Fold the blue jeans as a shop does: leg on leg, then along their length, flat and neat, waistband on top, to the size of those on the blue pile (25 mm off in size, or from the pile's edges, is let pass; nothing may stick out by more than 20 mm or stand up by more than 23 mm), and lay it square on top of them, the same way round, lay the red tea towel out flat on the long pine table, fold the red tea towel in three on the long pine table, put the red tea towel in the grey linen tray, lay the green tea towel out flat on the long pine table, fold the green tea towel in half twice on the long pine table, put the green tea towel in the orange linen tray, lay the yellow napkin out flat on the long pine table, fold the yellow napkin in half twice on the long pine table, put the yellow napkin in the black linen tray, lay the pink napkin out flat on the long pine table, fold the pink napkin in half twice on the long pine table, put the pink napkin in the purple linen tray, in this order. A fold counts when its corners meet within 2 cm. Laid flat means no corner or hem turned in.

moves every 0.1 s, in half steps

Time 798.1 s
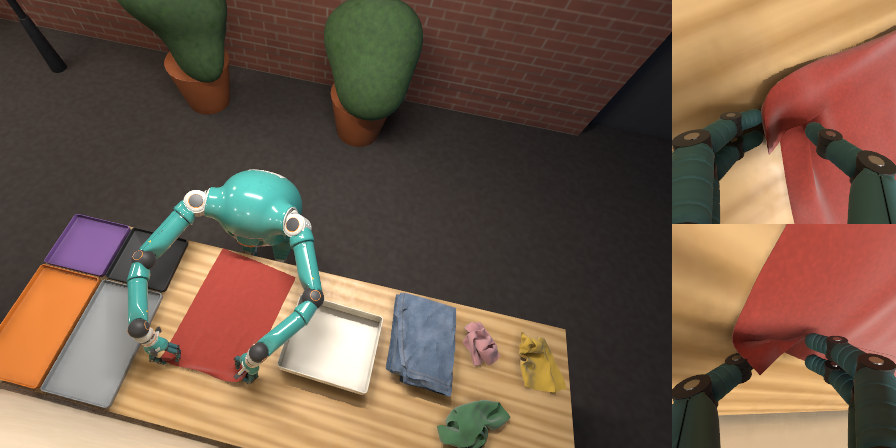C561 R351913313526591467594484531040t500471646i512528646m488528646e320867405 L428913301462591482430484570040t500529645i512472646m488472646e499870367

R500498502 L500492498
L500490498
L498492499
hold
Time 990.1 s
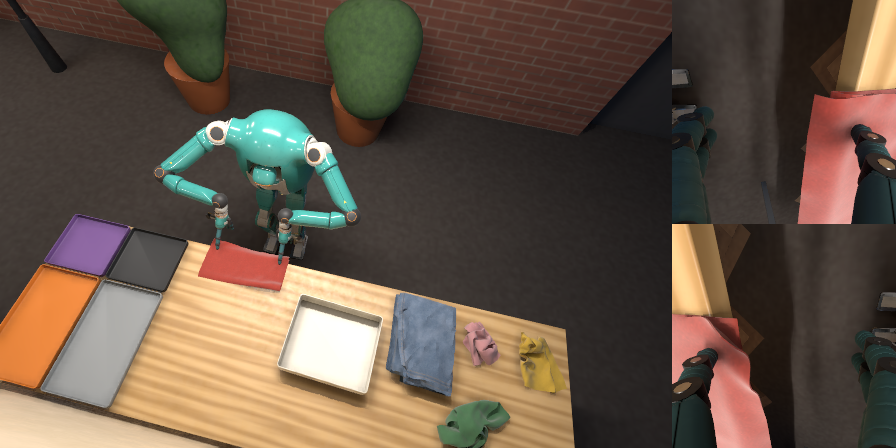C561 R384922462492595469522532592126t500426646i512575646m488574646e320860511 L461921444493595469478468408126t500574646i512426646m488426646e540864462

R501510514t500519505 L506512515
hold
Rt500518505 Lt500481505
Rt500517505
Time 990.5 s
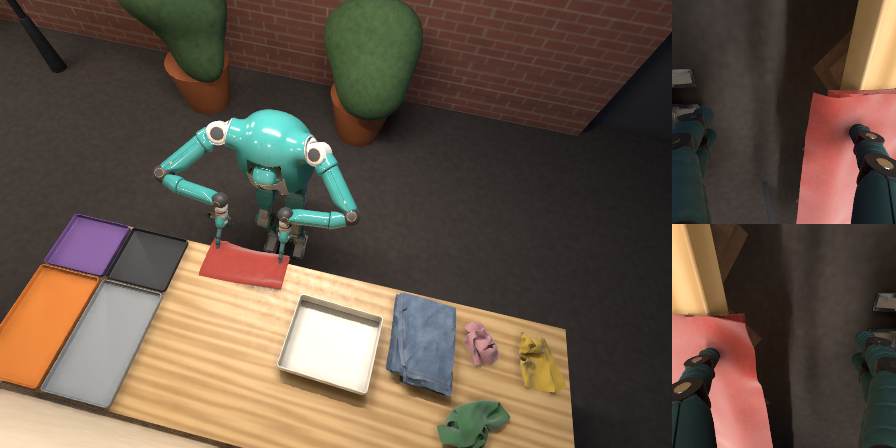C561 R384921463492595470522531593126t500427646i512575646m488574646e320860511 L462921446494595470479469407126t500573646i512426646m488426646e540864462

Rt500516505 Lt500482505
Rt500516504
Rt500515504 Lt500483505
Lt500484505
Rt500514504
R501506506 L504508507
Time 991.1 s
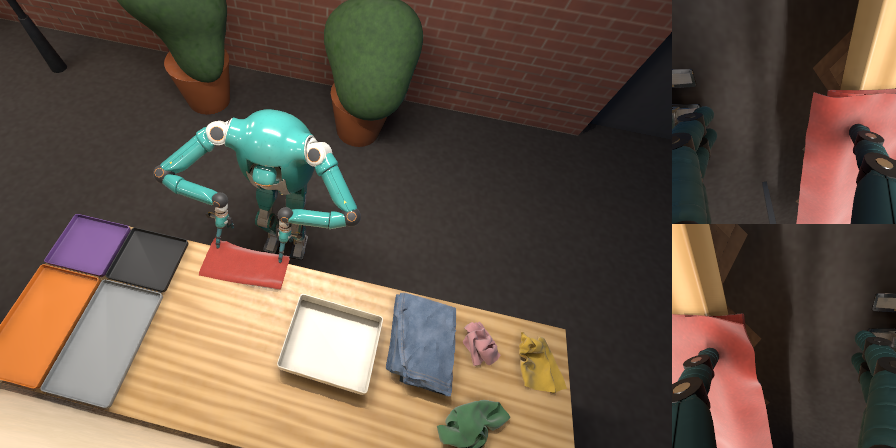C561 R384921463492595470522531593126t500427646i512575646m488574646e320860511 L462921446494595470479469407126t500573646i512426646m488426646e540864462

R501498506t500514504 L504500507510502498500t500484504
R501490504t500513504 L503492503t500486504
R500486500t500507502 L502486500
R499486496t500493498 L499486496t500506498
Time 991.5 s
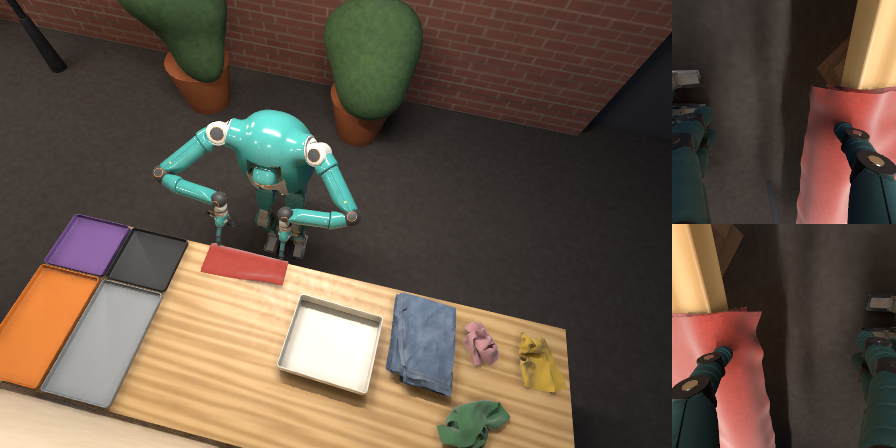C561 R384918464493596473522528594118t500439650i512575646m488574646e320859510 L462918446494596473478473406117t500559650i512426646m488426646e540863461

R500494498501498498500t500487496 L498494500t500514496
Rt500488496 Lt500514495
Rt500492497
Lt500505498
